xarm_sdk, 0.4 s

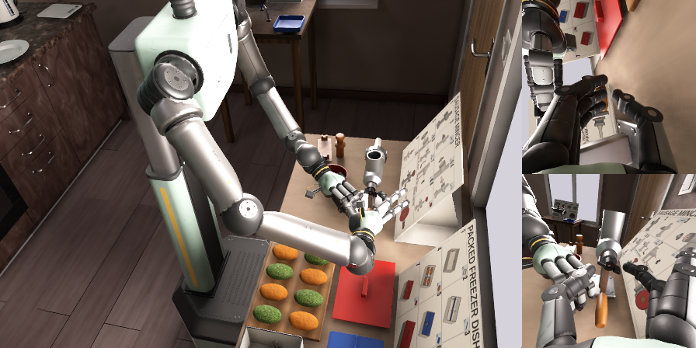R 561 -116 144, 2 100 -1, 97 -2 24, 41, tips 0 -30 145, 23 100 132, 0 29 147, -23 99 132. L 513 -101 54, 70 -62 -35, -27 23 -94, 5, tips 0 13 145, 23 -11 147, 0 -11 147, -23 -11 146. Base. Camera 613 -1110 1154, -26 69 -67, 96 25 -11
right.set_servo_cartesian([561.2, -115.6, 143.6, 93.2, -76.4, 175.6])
right.set_gripper_position(275)
right.move_thumb(0.0, -29.8, 144.7)
right.move_index(23.0, 99.7, 131.8)
right.move_middle(0.0, 28.6, 146.6)
right.move_ring(-23.0, 99.1, 132.3)
left.set_servo_cartesian([513.4, -101.2, 54.3, -110.6, -0.3, -131.6])
left.set_gripper_position(37)
left.move_thumb(0.0, 12.6, 144.9)
left.move_index(23.0, -11.0, 146.8)
left.move_middle(0.0, -10.5, 146.7)
left.move_ring(-23.0, -10.6, 146.4)
base.move(0.0, 0.0, 0.0)

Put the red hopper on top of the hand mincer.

right.set_servo_cartesian([527.2, -151.8, 135.1, 114.7, -70.6, 155.8])
right.set_gripper_position(509)
right.move_thumb(0.0, -48.5, 144.7)
right.move_index(23.0, 102.8, 128.8)
right.move_middle(0.0, 47.1, 146.6)
right.move_ring(-23.0, 102.2, 129.4)
left.set_servo_cartesian([473.1, -64.3, 84.0, -110.5, -0.3, -131.6])
left.set_gripper_position(39)
left.move_thumb(0.0, 12.7, 145.3)
left.move_index(23.0, -11.1, 147.0)
left.move_middle(0.0, -10.7, 146.9)
left.move_ring(-23.0, -11.6, 146.9)
